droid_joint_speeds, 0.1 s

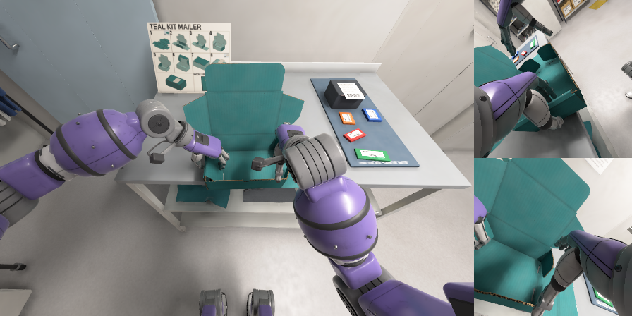R joints 32 13 -26 138 -13 -98 30, 441 -118 944, 21 -3 -98, 97 -11 22, 96, tips 17 -31 114, 21 113 121, 4 115 124, -13 114 120. L joints 73 45 -64 107 77 -62 -34, 446 85 872, 7 6 -100, -11 99 5, 43, tips 15 -20 124, 24 -79 126, 6 -78 126, -10 -40 66. Torso joints 451. Base. Head 0 54. Camera 150 0 1326, 58 0 -81, 0 -100 0

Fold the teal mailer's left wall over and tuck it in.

[0.00, 0.00, 0.00, 0.00, 0.00, 0.00, 0.00, 0.00, 0.000, 0.000, 0.000, 0.000, 0.000, 0.000, 0.000, 0.000, 0.000, 0.000, 0.000, 0.000, 0.00, 0.00, 0.00, 0.00, 0.00, 0.00, 0.00, 0.59, 0.000, 0.000, 0.000, 0.000, 0.014, 0.000, 0.000, 0.000, 0.000, 0.000, 0.000, 0.000, 0.000, 0.000, 0.000, 0.00, 0.00, 0.00]
